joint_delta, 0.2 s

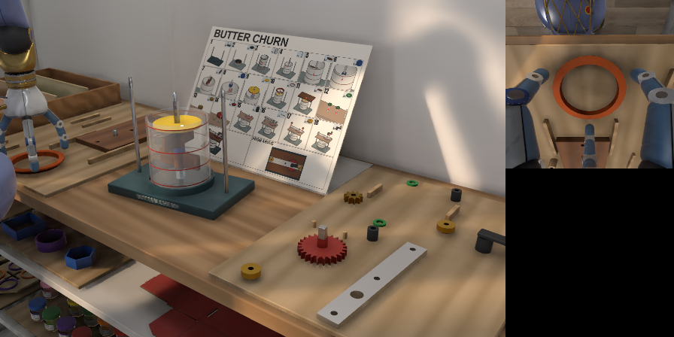R joints -7 25 21 136 -24 22 -12, 341 136 35, 0 0 -100, 49 87 0, 131, tips 0 -73 147, 64 37 147, -64 37 147. Torso joints 584. Base. Camera -220 -955 475, 70 59 -39, 64 -77 -1

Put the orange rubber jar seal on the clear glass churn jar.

R484515483501486482514499t500500500i500500500m500500500 B500500500
